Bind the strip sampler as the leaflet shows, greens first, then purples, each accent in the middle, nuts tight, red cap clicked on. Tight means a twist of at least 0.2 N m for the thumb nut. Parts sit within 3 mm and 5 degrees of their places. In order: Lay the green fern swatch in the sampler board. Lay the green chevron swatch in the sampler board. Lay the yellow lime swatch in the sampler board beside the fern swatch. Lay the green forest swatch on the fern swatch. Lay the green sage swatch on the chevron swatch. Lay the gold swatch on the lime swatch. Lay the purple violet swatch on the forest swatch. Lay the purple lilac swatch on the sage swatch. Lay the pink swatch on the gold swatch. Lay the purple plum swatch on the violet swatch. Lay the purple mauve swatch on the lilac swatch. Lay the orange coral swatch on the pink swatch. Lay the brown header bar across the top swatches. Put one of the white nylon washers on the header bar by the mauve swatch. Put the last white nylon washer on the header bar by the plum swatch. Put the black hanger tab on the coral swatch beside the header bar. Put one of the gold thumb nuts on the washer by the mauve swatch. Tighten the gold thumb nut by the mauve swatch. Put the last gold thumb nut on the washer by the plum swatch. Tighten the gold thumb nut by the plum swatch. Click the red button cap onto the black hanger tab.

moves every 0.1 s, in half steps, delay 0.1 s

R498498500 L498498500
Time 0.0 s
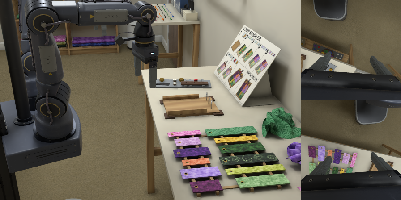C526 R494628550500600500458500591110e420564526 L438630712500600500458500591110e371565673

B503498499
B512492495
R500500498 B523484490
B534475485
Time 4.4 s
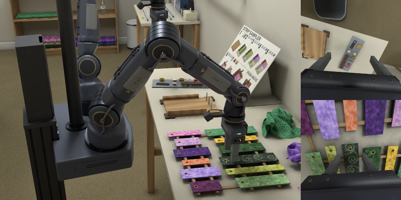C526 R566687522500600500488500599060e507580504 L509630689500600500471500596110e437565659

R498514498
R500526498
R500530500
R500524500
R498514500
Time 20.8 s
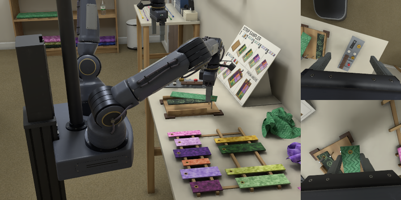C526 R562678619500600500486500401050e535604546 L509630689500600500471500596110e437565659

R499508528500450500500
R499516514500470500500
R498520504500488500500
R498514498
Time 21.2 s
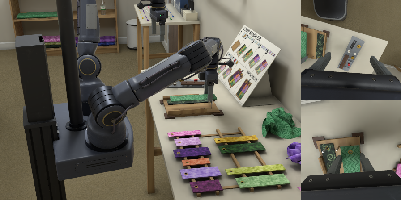C526 R562681623500600500510500401050e536607550 L509630689500600500471500596110e437565659

hold
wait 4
R500498496
hold
hold
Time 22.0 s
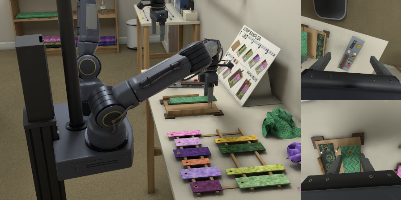C526 R562681623500600500510500401050e536608550 L509630689500600500471500596110e437565659

hold
R498502498500498500500
R498508498
R500512498500498500500
R500514498
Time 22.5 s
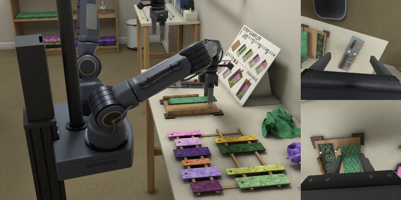C526 R562683623500600500511500401050e536608550 L509630689500600500471500596110e437565659

R498518498
R498526498
R498534498
R498536498e510526501
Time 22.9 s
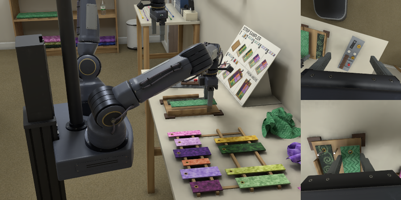C526 R562688623500600500512500401050e537610551 L509630689500600500471500596110e437565659

R498532498
R500522498500500500514
R500508498500500500506
hold
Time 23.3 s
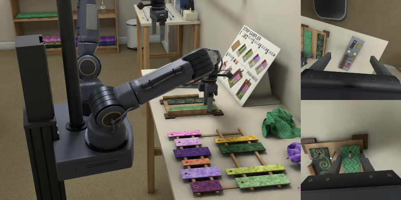C526 R562693623500600500511500401050e538614551 L509630689500600500471500596110e437565659

R498498498
hold
hold
hold
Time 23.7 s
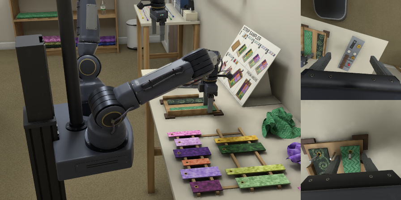C526 R562693623500600500511500401056e538614551 L509630689500600500471500596110e437565659

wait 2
R500484498
R500466498
R498444498
R497432494500504500500
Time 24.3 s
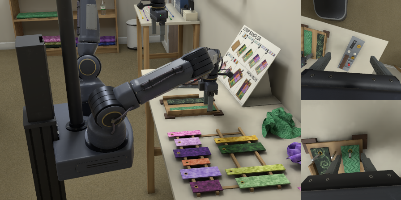C526 R562689623500600500511500401056e537611550 L509630689500600500471500596110e437565659

R501428470500522500500
R502436440500546500485
R504462403500572500500
R506490381500590500500
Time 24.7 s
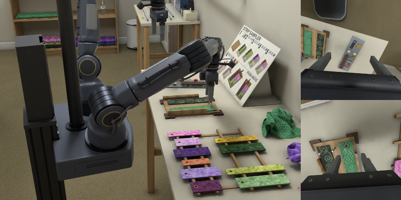C526 R562675612500600500482500402056e534601540 L509630689500600500471500596110e437565659

R507506369500598500500e474458402
R507506365500602500500e466460405
R505506367500602500500
R505506367500604500500
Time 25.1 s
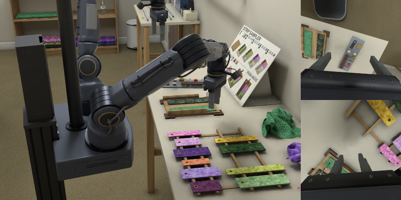C526 R564677585501600500422501437041e526592521 L509630689500600500471500596110e437565659

R505506367500602502500
R505506369500602502500
R505504371500600500500
R505504371500600500500
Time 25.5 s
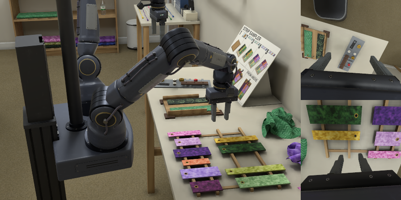C526 R565678559500600500400500504041e515584509 L509630689500600500471500596110e437565659

R507504367500602500500
R507506371500600500500
R505506371500600500500
R505506371500598502500e475494472
